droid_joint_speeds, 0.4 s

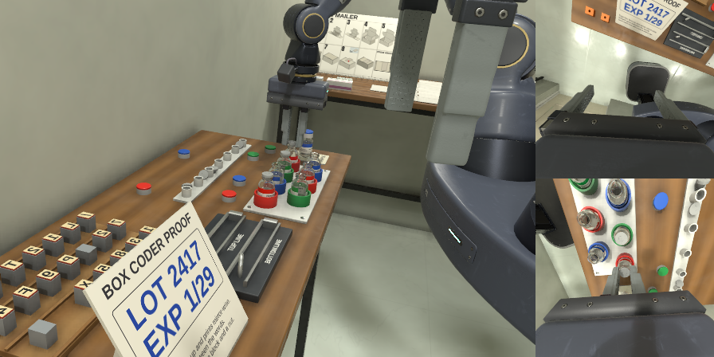R joints 26 28 13 117 -43 39 -56, 386 -298 71, 0 0 -100, 97 -24 0, 18. L joints -19 -5 -19 113 -23 74 7, 328 292 282, 0 0 -100, 0 -100 0, 110. Torso joints 530. Camera 425 597 353, 0 -92 -38, -100 -4 9

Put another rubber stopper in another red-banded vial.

[0.00, 0.00, 0.00, 0.00, 0.00, 0.00, 0.00, 0.70, 0.00, 0.00, 0.00, 0.00, 0.00, 0.00, 0.00, 0.00, 0.000]
